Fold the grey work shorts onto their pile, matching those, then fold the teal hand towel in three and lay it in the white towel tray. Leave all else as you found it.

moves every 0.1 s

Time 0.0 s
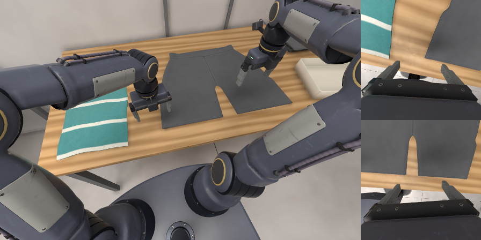C559 R567611360500600500593500537110e564532284 L474629334500600500593500537110e438535274 E478560

R499499499 L499499499
B500497499
B499489497
L501500499 B499478494
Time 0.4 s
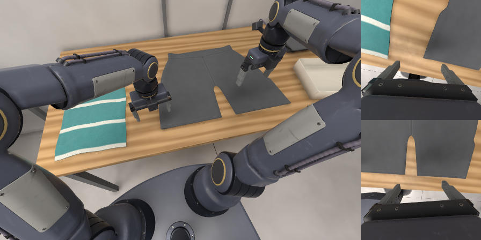C559 R567610360500600500593500537110e565532285 L474629334500600500593500537110e439535274 E478560

B498467491
B497456488
B496448486
B496442484
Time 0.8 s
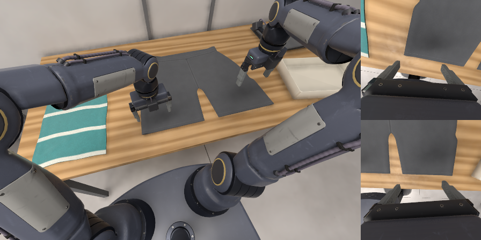C559 R567611360500600500593500537110e561532284 L474629334500600500593500537110e436535273 E478560

B496437482
B496434481
B495432481
B495434482
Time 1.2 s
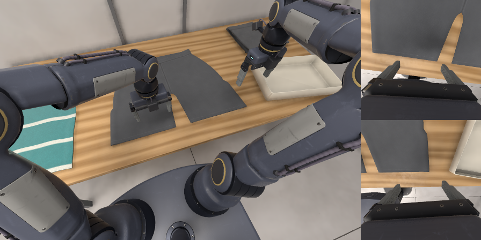C559 R567611360500600500593500537110e560532284 L474630334500600500593500537110e435535272 E478560

B495436482
B496442483
B497446485
B497454487
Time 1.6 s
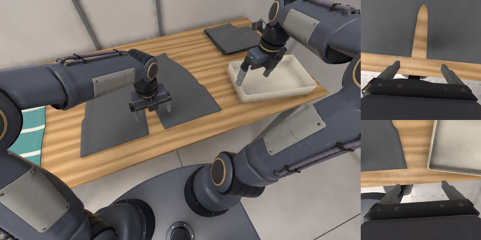C559 R566611360500600500593500537110e561532284 L474629334500600500593500537110e435535273 E478560

B498465490
B498475493
B499487496
R499499498
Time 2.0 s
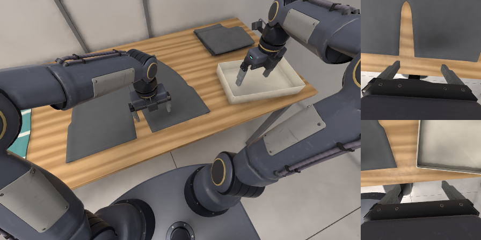C559 R566611360500600500593500537110e563532284 L473629334500600500593500537110e437535274 E478560

hold
hold
hold
R500499499 L500499499
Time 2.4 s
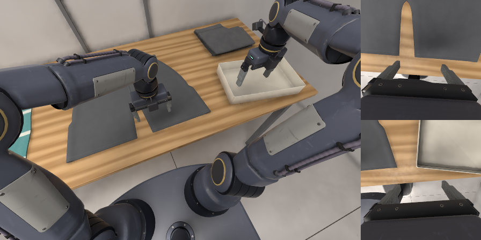C559 R566611360500600500593500537110e564532284 L474630334500600500593500537110e438535274 E478560

R499495499e500497500 L499496499e500497500
R499489499e500491500 L499490499e500491500
R500483499e500483500 L500483499e500484500
R500478498e500480500 L500478499e500480500
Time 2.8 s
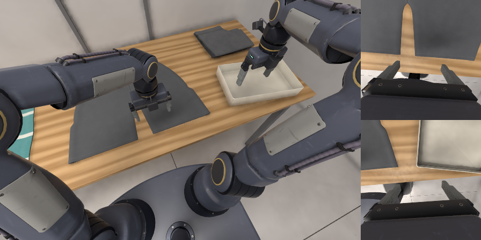C559 R566610360500600500593500537110e564533284 L474629334500600500593500537110e438536274 E478560

R499473498e500479499 L499473499e499478498
R499475499e500479500 L499476498e500479499
R499477499e500479500 L500477498e500479500
R500479499e500480501 L500479499e500480501
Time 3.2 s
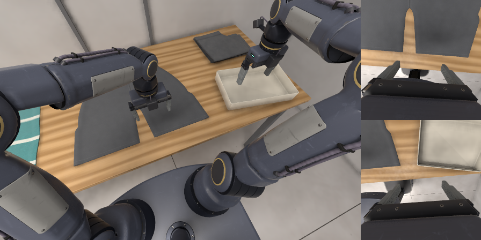C559 R566609360500600500593500537110e564532284 L474628334500600500593500537110e438535273 E478560

R500479499e500479501 L499479499e500480501
R499479498e500479501 L499480499e500479501
R499480498e500479500 L499480499e500480501
R500478499e500479500 L500478499e500479500
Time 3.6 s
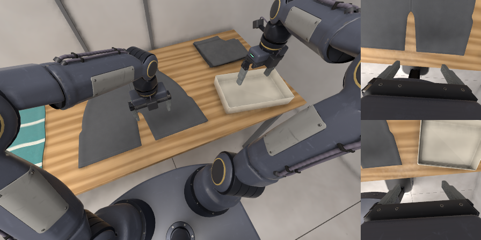C559 R566609360500600500593500537110e564533284 L474628334500600500593500537110e438536273 E478560

R500478499e500479501 L500478499e500479500
R499479498e500480500 L499480498e500480500
R499480498e500480500 L499480498e500480500
R499478499e500479500 L499478499e500479500
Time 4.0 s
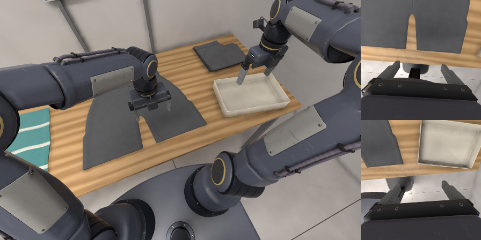C559 R566609360500600500593500537110e564532284 L474628334500600500593500537110e438535273 E478560

R500481499e500479501 L500481499e501480502
R500486499e500481502 L500487499e501482503
hold
R499498498
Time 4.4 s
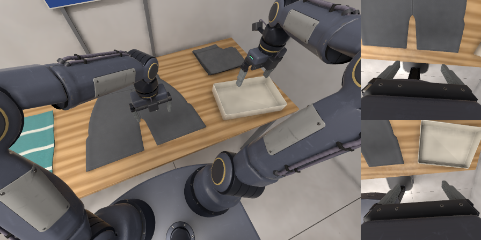C559 R566611360500600500593500537110e564532285 L474630334500600500593500537110e438535274 E478560

L499499498
hold
hold
hold
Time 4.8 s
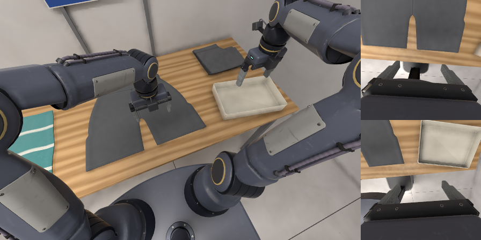C559 R566611360500600500593500537110e564532284 L474629334500600500593500537110e438535274 E478560

B507504500
L499499499 B519512500
B533520500
B541525501
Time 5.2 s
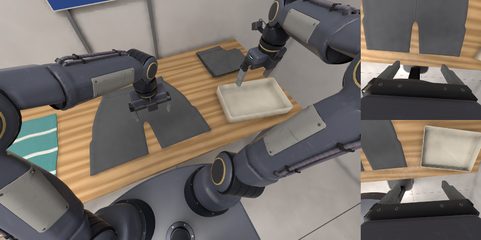C559 R566610360500600500593500537110e565532283 L473629334500600500593500537110e439535273 E478560

B544527501
B540525501
B533520500
B518511500
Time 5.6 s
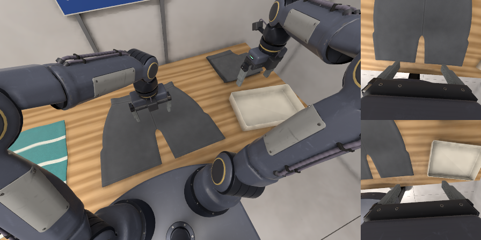C560 R567610360500600500593500537110e566532282 L474630334500600500593500537110e440535272 E478560

hold
hold
hold
hold
